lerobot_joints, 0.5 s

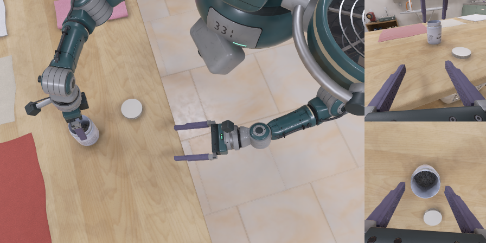R joints 60 40 -54 71 59 -95 -115, 426 -290 114, 7 -6 -100, -69 -73 0, 80. L joints 6 29 -44 95 102 -20 99, 336 -24 73, 47 -85 -26, -88 -48 0, 80. Torso joints 670. Camera 577 110 968, -32 -16 -93, -47 88 1
{"right_j1.pos": 60.2, "right_j2.pos": 40.4, "right_j3.pos": -53.6, "right_j4.pos": 71.2, "right_j5.pos": 59.1, "right_j6.pos": -94.6, "right_j7.pos": -115.1, "right_grip.pos": 100, "left_j1.pos": 6.2, "left_j2.pos": 29.5, "left_j3.pos": -44.3, "left_j4.pos": 94.9, "left_j5.pos": 101.9, "left_j6.pos": -19.7, "left_j7.pos": 99.4, "left_grip.pos": 100, "t1.pos": 670.0}

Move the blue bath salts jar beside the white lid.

{"right_j1.pos": 55.6, "right_j2.pos": 35.9, "right_j3.pos": -55.5, "right_j4.pos": 60.0, "right_j5.pos": 55.9, "right_j6.pos": -83.9, "right_j7.pos": -119.7, "right_grip.pos": 100, "left_j1.pos": 6.2, "left_j2.pos": 29.4, "left_j3.pos": -44.3, "left_j4.pos": 94.9, "left_j5.pos": 101.9, "left_j6.pos": -19.7, "left_j7.pos": 99.4, "left_grip.pos": 100, "t1.pos": 670.1}
